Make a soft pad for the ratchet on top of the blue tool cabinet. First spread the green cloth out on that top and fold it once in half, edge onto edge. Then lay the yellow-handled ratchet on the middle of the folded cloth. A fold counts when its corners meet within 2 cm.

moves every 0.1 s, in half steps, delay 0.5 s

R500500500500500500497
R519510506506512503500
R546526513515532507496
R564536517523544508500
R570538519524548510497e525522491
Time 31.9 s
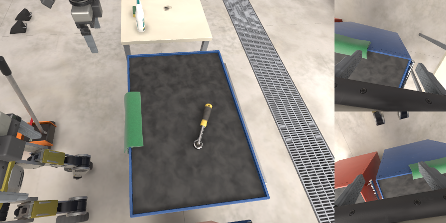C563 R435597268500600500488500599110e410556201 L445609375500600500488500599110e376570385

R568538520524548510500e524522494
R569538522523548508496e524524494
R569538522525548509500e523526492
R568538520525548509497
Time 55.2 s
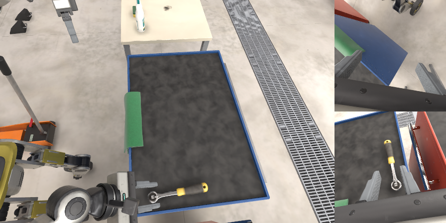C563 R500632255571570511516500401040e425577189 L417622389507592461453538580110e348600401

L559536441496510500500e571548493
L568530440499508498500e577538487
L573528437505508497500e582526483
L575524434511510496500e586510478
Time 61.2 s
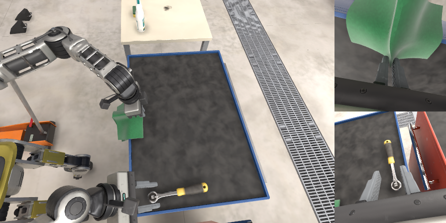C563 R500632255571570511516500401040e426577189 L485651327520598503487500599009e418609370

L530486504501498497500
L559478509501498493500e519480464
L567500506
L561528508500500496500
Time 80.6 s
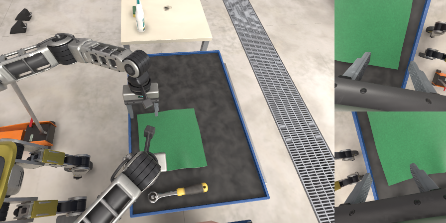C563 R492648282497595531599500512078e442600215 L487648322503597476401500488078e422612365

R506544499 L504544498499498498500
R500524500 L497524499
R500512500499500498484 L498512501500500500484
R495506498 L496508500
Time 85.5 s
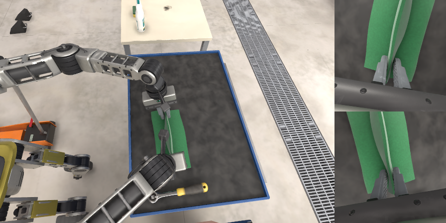C563 R513656285524591535594470515014e443607221 L507657325524595479403521485014e425615357

R540486506503500485500 L541486505503500485500
R537482505503500485505 L538482507502500483505
R523458505503500485500 L523458504501500486500
R508436502503500485500 L507438501502500487500
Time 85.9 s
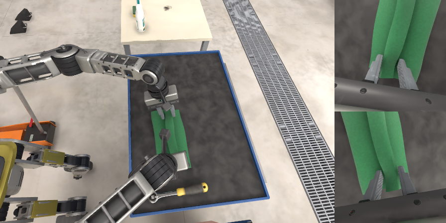C563 R517655286529589536592464515032e443607222 L511656326528594480404525485032e426614355

R500450500 L500452500501500490500
L498484501
hold
hold
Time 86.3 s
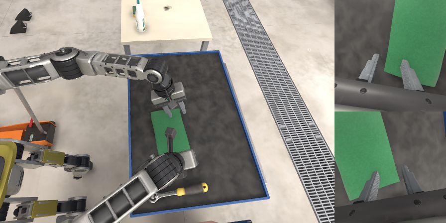C563 R526651287540584537587452514045e443606227 L520652327540590482408538486045e428612351

R490500482507524501500 L479492512498500505505
R482502467513546502500e496468434 L461484524498498513510
R477502458515552503500e490458437 L455478529498498513500
R476502461516554505500 L454478528498498513505
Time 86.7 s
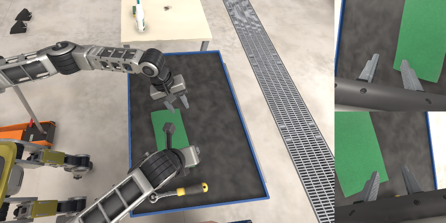C563 R526642287545581538584447513045e443603225 L520643328545588482411543486045e427610353

R476504461516554505500 L453480530498498513500e482488537
R476504461516554505500 L455482529498498513505e482488533
R478502460516554505500 L455482529497498515500e483486527
R479502461516554505500 L455480529497498515505
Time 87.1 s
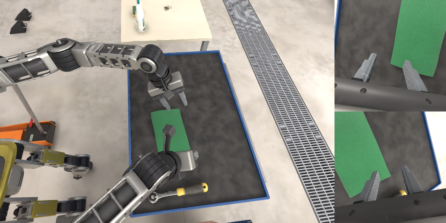C563 R525643284550579534585448496045e442600217 L516642330541590482409538485055e425610357

R479502461516554505500 L455480529498498513500
R478504460516554505500 L453482530498498513505
R479502461515554503500 L455480529498498513500
R477504462515554506500 L454480528497498515505
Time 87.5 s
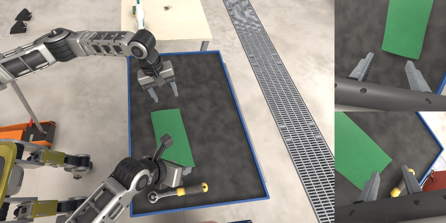C563 R519644274560577519575454453045e439591208 L505637337532593481406529483065e420607366

R477504462515554506500 L455482529497498515500
R480502463514550504500 L458484528498498513500
R486502478508532502500 L475490516499500507500
L491496505
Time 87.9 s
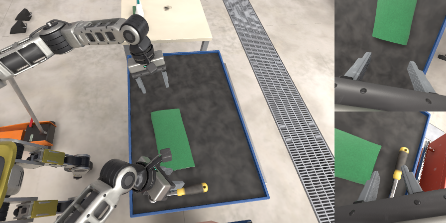C563 R514644266563578506554462425045e438588206 L496633343524595480404520481075e417605371

R500500500
R502500499500500500500
R503504501
R515532503
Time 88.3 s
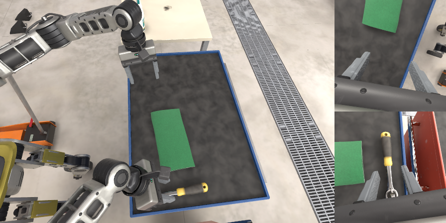C563 R510644258560580490521473406045e437586205 L486629350515597478403510479080e413604376

R528560505
R523564505
R510552501500502500493 L500500500
R501534502
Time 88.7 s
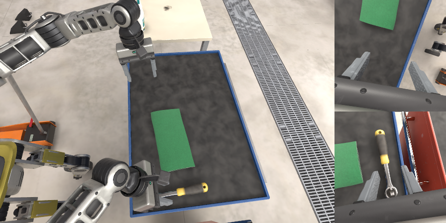C563 R509645257559580488516474405045e437586205 L485629350513597478403509480080e413604377

R500518500
R500508500
hold
hold
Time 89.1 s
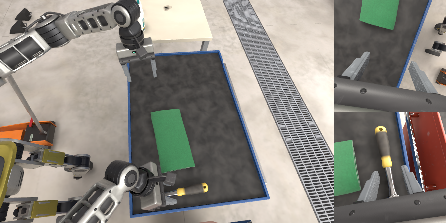C563 R513655258558580488516474405045e439592208 L485629350513597478402509480080e413604376

R500502500500498500462
hold
R500500500500500500500
hold
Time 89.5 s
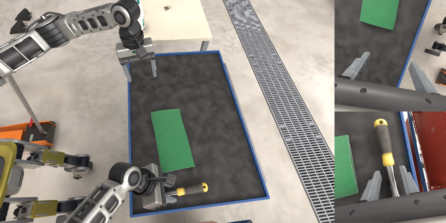C563 R513659258558580487515474405038e440594209 L485629350513597478402509480080e413604376

R498498501
R498480501
R500458500e491474500
R502444499
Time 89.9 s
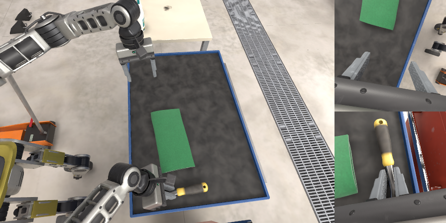C563 R513660258559580488516474405016e440594209 L485629350513597478403509480080e413604376

R500446500
R500466500
hold
hold
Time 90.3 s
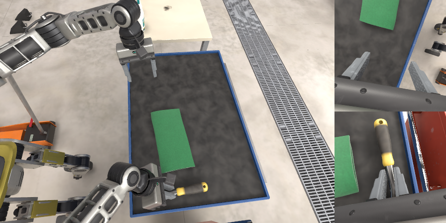C563 R513657258558580488516474405016e440594209 L485629350513597478402509480080e413604376

hold
R500498521500478500500
R501496538500456500500
R499496544500448500500
